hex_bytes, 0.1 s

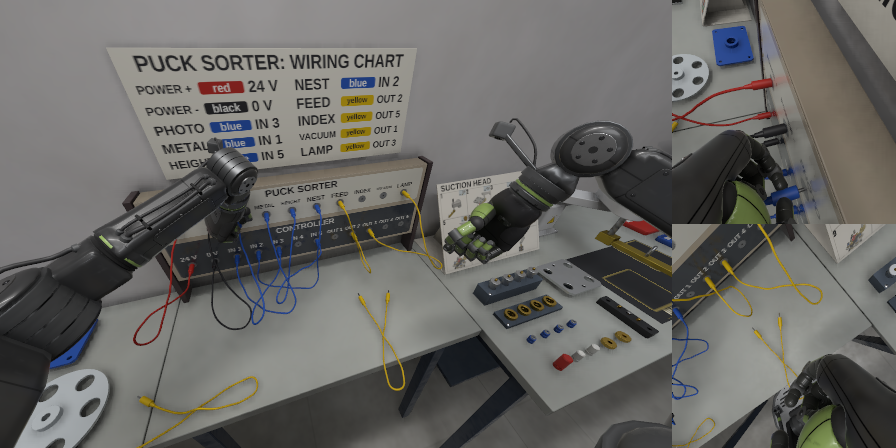R 189 279 310, -83 48 -29, 31 82 48, 13, tips 17 27 107, 17 67 108, 7 44 74, -10 40 66, -21 39 60. L -241 357 482, 17 78 61, 86 -42 30, 1, tips 17 -35 106, 19 -56 108, 7 -46 62, -10 -43 56, -22 -42 51. Base. Head -17 36. Camera 609, 0 59 81, 100 0 0

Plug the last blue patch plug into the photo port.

800800800800800800DB58008008008008008008008008008008008008008008008108038068098017F5FFF800800800800800800800800800800800800800800800800800800800800
